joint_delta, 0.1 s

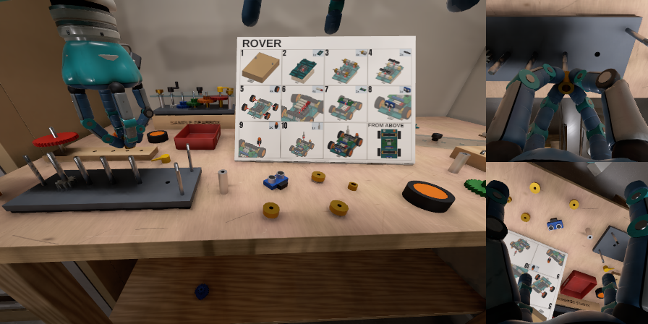R joints 93 17 -47 96 93 -115 8, 354 17 247, 0 0 -100, 0 100 0, 126, tips 0 -73 123, 72 0 123, 0 72 123, -72 0 123. L joints 52 72 -41 131 -92 98 44, 347 291 103, 0 0 -100, 92 -39 0, 10, tips 0 12 123, 13 0 123, 0 -11 123, -11 0 122. Torso joints 405. Base. Head 19 29. Camera 163 30 204, 83 29 -48, 33 -94 0

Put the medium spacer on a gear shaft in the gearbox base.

L492500497502491494499490t501491495i484500491m503512494r508500495
